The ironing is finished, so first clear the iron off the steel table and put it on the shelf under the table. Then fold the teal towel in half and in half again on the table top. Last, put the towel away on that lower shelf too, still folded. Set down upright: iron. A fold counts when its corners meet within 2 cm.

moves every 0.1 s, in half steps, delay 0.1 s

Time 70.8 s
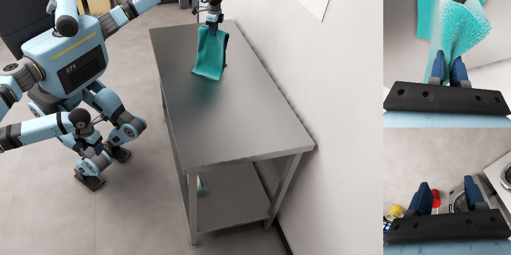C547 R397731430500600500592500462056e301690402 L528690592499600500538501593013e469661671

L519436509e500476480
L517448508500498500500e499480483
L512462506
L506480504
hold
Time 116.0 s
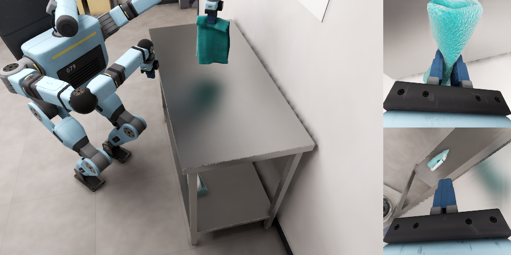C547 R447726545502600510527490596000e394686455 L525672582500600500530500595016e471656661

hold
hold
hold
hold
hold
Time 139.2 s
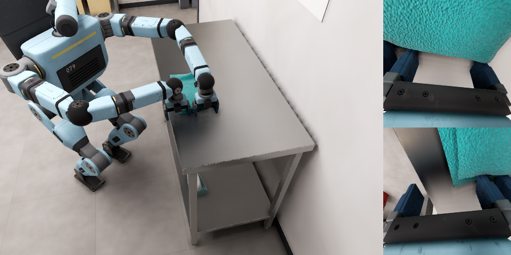C547 R482746493504600501598496521094e391696448 L515746498501600497598500521093e479687592

hold
R497504499
R490506498
R485506496
R482506495
R488504494
hold
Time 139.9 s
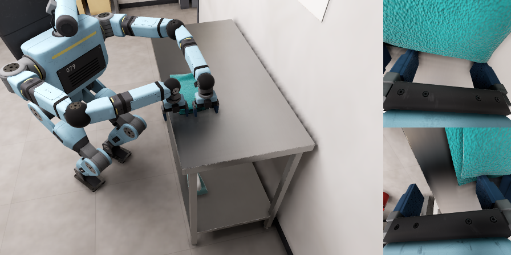C547 R479746492505600501598495521094e389696445 L515746498501600497598500521093e479687592

hold
R501494497 L502494499
R502482495499500503489 L502474499501500497490
R510478493 L508456507499500503490e499474507
R519476498500500500475 L513448518498500510472
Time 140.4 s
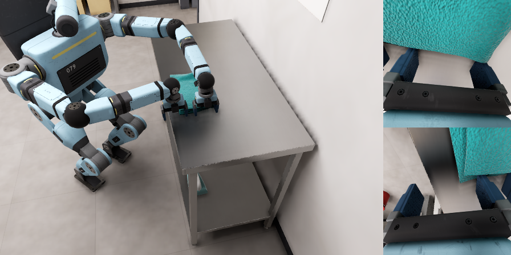C547 R479744492503600501598496521088e388695445 L516744498501600497598499521093e479686593

R529480502 L523464535498500519500
R539486504500500500473 L529486548498500528483
R545496506497500499500 L530498550498500528500
R546502509497500499473 L524498542498502523494
R544504508499500498500 L516500530498500519500
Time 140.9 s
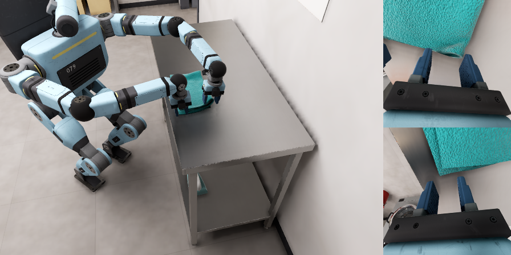C547 R488740492504600501598496521036e394693453 L522736508482598495596518521050e481686598

R539504508496500497485 L511508519499500512500
R534506506 L507508510500500504500
R527504505496500497500
R514502502
L499500498
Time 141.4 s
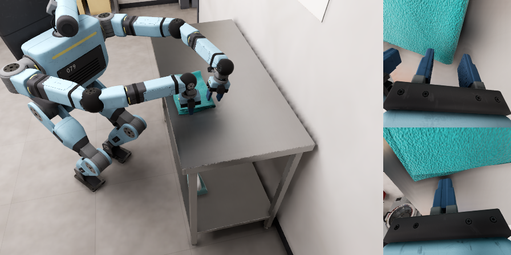C547 R498741494505600498598496521000e400694465 L525736513473596494594528520044e482689599

hold
hold
L499506498502500499496
L498514496502500499494
L498522496501500497500e499500498
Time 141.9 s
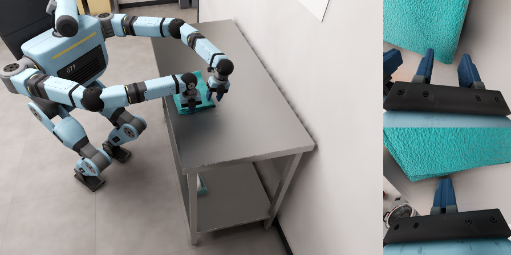C547 R498741494505600498598495521000e400694466 L525737513473596494594527520040e482689599

L499526498
L499524498501500497500
L499520498
L499516498
L500512500
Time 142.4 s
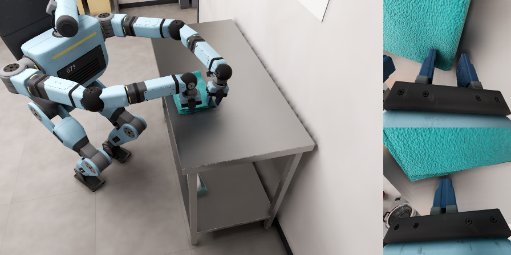C547 R498741494505600498598495521000e400694466 L524743512475597495595525521038e481691598

L500508500
hold
L500502500
hold
L500502500500500500494
L498502501498500501500
L496500500498500505489
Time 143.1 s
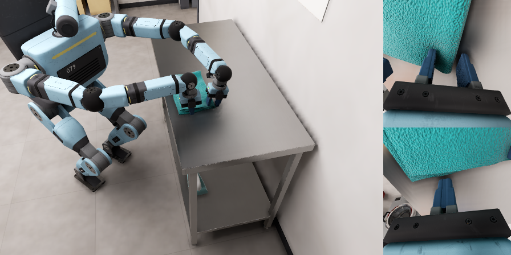C547 R498741494505600498598495521000e400694466 L524745512475597495594526520038e481692598

L495500498497500508500
L495502498498500510493
L495502498497500512500
L495502498497500512500
L496504500499500507500
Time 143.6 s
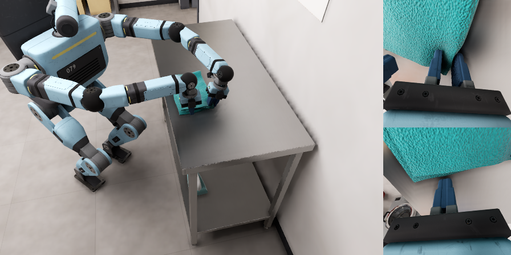C547 R498741494505600498598495521000e400694466 L523744512467594493592534520020e481694598

hold
hold
R482492509 L499500498501500502494
R461484521500500500520 L496500497501500502490
R443484529 L495498498
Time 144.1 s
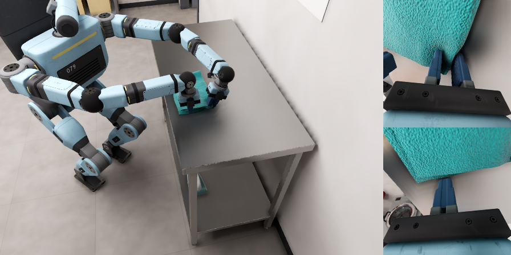C547 R496740495505600498598495521000e399693464 L522744512463593492591537520013e481694597

R433490541501500502540 L496498500500500500494
R426496548502500504536 L496498500500500500494
R422502550504500505535
R430504544 L497500499
R442504536502500504509
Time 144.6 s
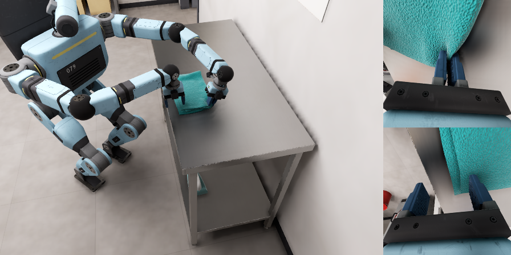C547 R476738507504600499598496521071e393691452 L521743511464593493591537520007e481694597

R460510528502500504500
R475518518
R486522509
R495524503501500502500
R498526501
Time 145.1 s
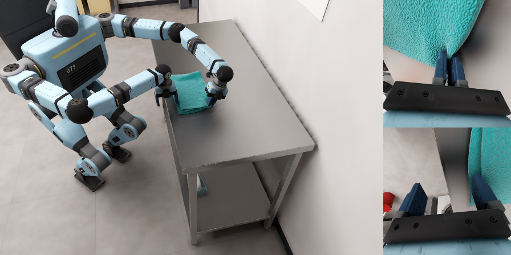C547 R468742513503600500598497521080e391693448 L521743511464593493591537520007e481694597

R500522500
R500512500
hold
R500504500
L502502499
hold
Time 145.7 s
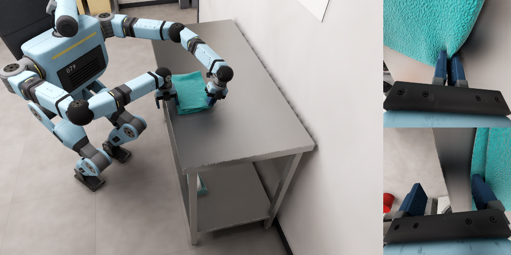C547 R468746513503600501598497521080e391695448 L521743511464593492591537520007e481694597

hold
R500504500 L500492500
R500506500 L501484497
L501478493
L499476487
L497478484
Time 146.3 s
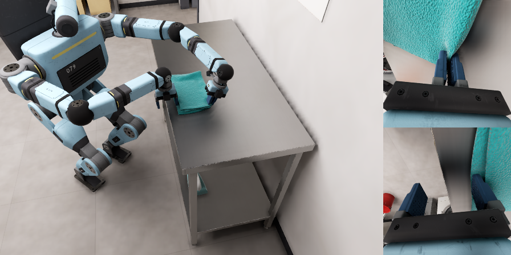C547 R468746513503600501598497521080e390695448 L521740511464593492591537520007e481693596

L497484479
L497490479
L498494481
hold
hold
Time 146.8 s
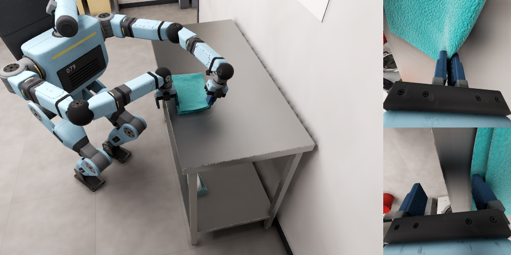C547 R468746513503600501598497521080e390695448 L520736506464593493591537520007e479691591

hold
hold
hold
L496508497498500505500e498498496
L493516494497500508500e499508494
L493522494498500510500e498520492
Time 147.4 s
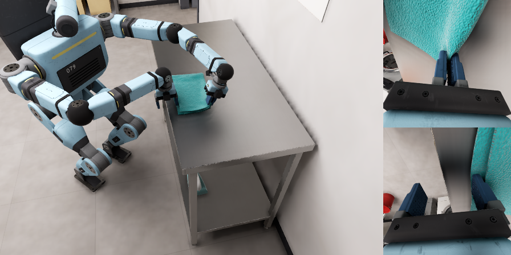C547 R468746513503600501598497521080e390696448 L519736505463593492591538519007e479691590

L495524498498498510500e499520494
L500522500497498508500e498514496
L505516502498500505511
L508510503
L511506504501500497525
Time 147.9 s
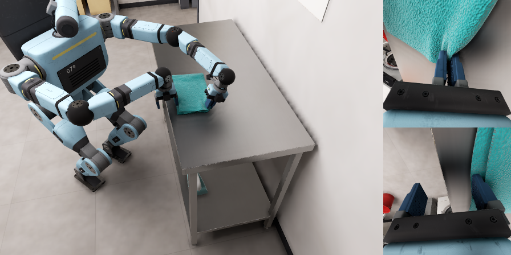C547 R468746513503600501598497521080e390696448 L519742505456589490587546519006e479695589

L515502504503500492500
L517498503502500490504
L515488504502500490500
L512476507502500490500
L508464512503500488500
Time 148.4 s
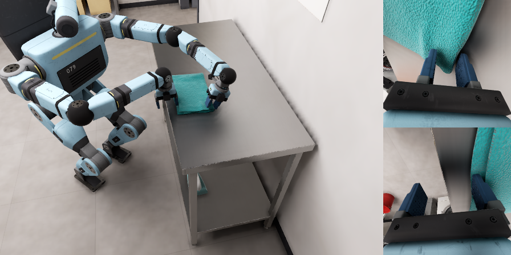C547 R468746513503600501598497521080e390696448 L522742506460591491589541519035e478694588

L506460517503500488500
L506468517502500490500
L502482514501500493500
hold
hold
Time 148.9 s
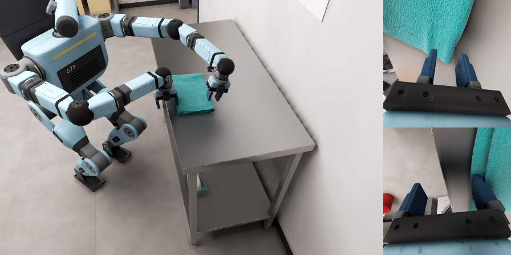C547 R468746513503600501598497521080e390696448 L524733509470595493593531520035e480688595

L502502499
hold
R500502500 L500502500502500499504
R502488495498500501500 L501506497502500495500
R504472489496500500500 L502510495502500490507
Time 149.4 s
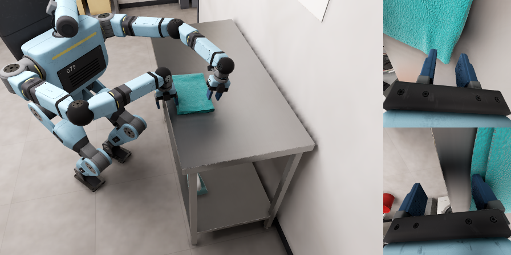C547 R468746513503600501598497521080e390696448 L524732510471596493593530520035e480687595

R511470477 L503512496503500488500
R520478462498500501500 L501510497503500488503
R527490441 L502512495503500488500
R534496427 L504512494503500488503
R535498428 L502510495503500488500
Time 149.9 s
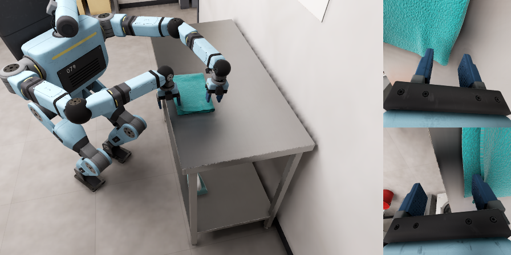C547 R472740504503600498598497521080e389692447 L524736509482598496596518521045e480687596

R533500438 L501508497502500490500
R525510455 L502508499503502492500e498492501
R519518471 L503506496501500493500e499490498
R512514488 L501504497500500496500
hold
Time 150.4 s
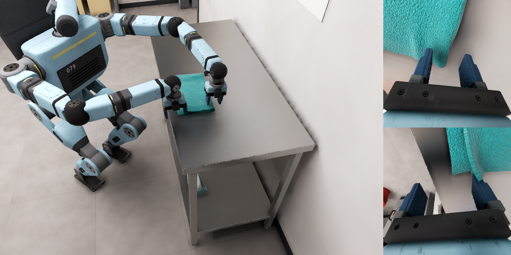C547 R480741489503600498598497521080e389693446 L525738508491600498597509521048e480685596

hold
R500500500
R499502498 L499502498
R502506499499502498500 L500510500
R503512501498502496500 L502520499
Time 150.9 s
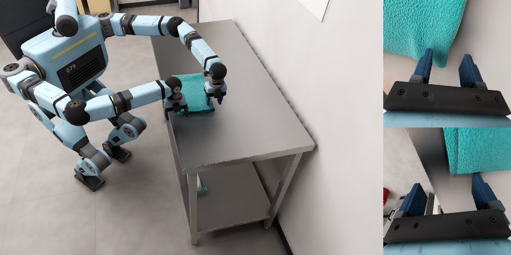C547 R481742489503600498598497521080e389694446 L525738508492600498597508521048e480685596

R503514501 L503522501
R502512499 L500520500
R500510500 L500514500
L500510500
R499504498
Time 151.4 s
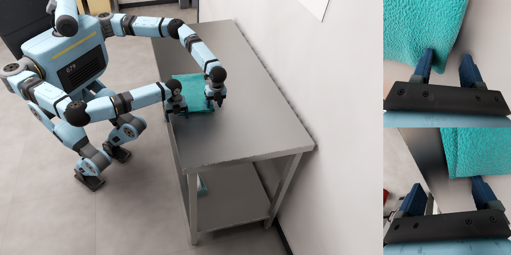C547 R481745489505600497598496521080e389695446 L525743508492600498597508521048e481688596

hold
R500502500
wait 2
R500504500 L502504499
L503506501
R500504500 L507506501
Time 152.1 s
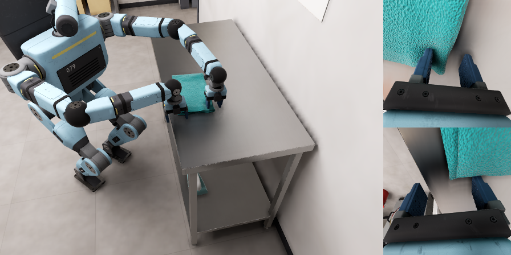C547 R481746489505600498598496521080e389695446 L525744508492600498597508521049e481688595

L510504502
L512504501
L512506503501500497500
L512506503
L515506504
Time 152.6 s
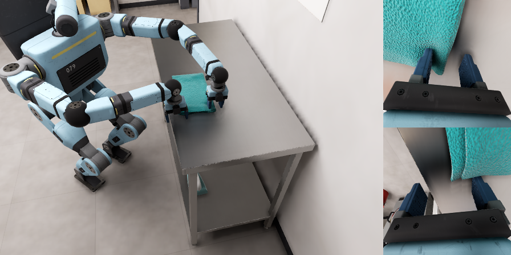C547 R481746489505600498598495520080e389695446 L527744508492600499597508521049e480689595

L515508504
L515508504
hold
hold
hold
